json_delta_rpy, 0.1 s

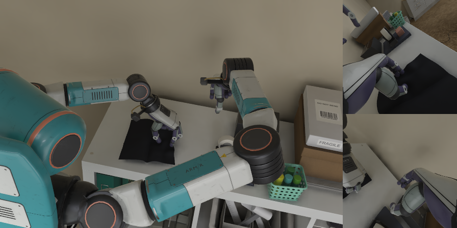R 575 -373 173, 0 0 -100, 97 26 0, 54, tips 15 13 122, 24 82 123, 6 82 123, -9 32 78, -18 32 71. L 524 -233 15, 0 1 -100, -10 100 1, 29, tips 15 -25 122, 24 -69 123, 6 -70 123, -9 -31 79, -18 -32 70. Camera -514 -384 1004, 76 10 -64, 20 -98 8

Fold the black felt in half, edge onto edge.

{"left": {"position": {"x": -0.4, "y": 1.5, "z": 0.0}, "grip": 0.23, "index": {"index_x": 0.0, "index_y": 1.8, "index_z": -0.4}}}
